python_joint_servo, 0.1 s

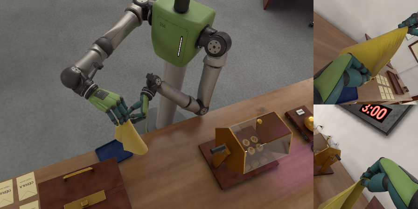R joints 83 -4 -36 42 103 -79 -57, 628 146 400, -6 56 -83, -10 82 56, 0, tips 15 43 124, 22 53 126, 4 49 126, -12 48 122, -28 49 109. L joints 20 12 -40 125 -37 -79 137, 562 78 240, 88 -45 -15, -43 -89 12, 0, tips 13 -44 125, 22 -50 126, 1 -51 126, -13 -46 121, -27 -49 109. Camera 928 447 1094, -49 -29 -82, -59 81 6
right.servo_j([1.457, -0.076, -0.630, 0.727, 1.792, -1.376, -0.991])
right.gripper.move(0.000)
right.move_thumb(0.015, 0.043, 0.124)
right.move_index(0.022, 0.053, 0.126)
right.move_middle(0.004, 0.049, 0.126)
right.move_ring(-0.012, 0.048, 0.122)
right.move_little(-0.028, 0.049, 0.109)
left.servo_j([0.355, 0.212, -0.701, 2.175, -0.644, -1.385, 2.383])
left.gripper.move(0.000)
left.move_thumb(0.013, -0.044, 0.125)
left.move_index(0.022, -0.050, 0.126)
left.move_middle(0.001, -0.051, 0.126)
left.move_ring(-0.013, -0.046, 0.121)
left.move_little(-0.027, -0.049, 0.109)

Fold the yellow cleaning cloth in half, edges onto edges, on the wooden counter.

right.move_thumb(0.022, 0.086, 0.097)
right.move_index(0.018, 0.024, 0.112)
right.move_middle(0.005, 0.036, 0.118)
right.move_ring(-0.012, 0.047, 0.122)
left.move_thumb(0.021, -0.087, 0.098)
left.move_index(0.018, -0.024, 0.112)
left.move_middle(0.005, -0.038, 0.119)
left.move_little(-0.027, -0.050, 0.109)
